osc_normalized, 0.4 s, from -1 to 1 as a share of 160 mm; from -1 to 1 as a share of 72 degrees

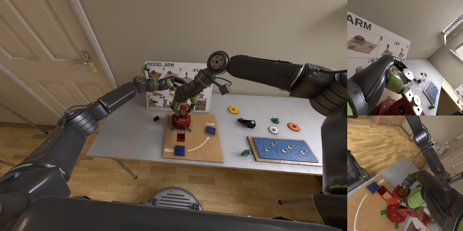R 434 -9 1019, -2 2 -100, -27 96 3, 33, tips 14 23 124, 24 71 125, 6 70 125, -10 40 62, -21 39 57. L 594 -7 1019, -33 -91 -24, -94 34 0, 32, tips 15 -24 124, 23 -71 125, 6 -70 125, -10 -43 56, -22 -42 51. Base. Head 5 50. Camera 101 6 1394, 63 5 -77, 8 -100 0

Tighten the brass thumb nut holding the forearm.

[-0.005, 0.004, -0.002, 0.013, -0.017, 0.618, 0.37, 0.000, 0.000, 0.000, 0.001, -0.007, 0.000, 0.000, 0.000, 0.000, 0.001, 0.000, 0.017, -0.002, -0.001, 0.012, 0.001, 0.004, -0.001, 0.000, 0.000, 0.000, 0.65, 0.000, 0.000, 0.000, 0.000, 0.000, 0.000, 0.000, 0.000, 0.000, 0.000, 0.000, 0.000, 0.000, 0.000, 0.000, 0.000, 0.000, 0.000, 0.000, 0.000]
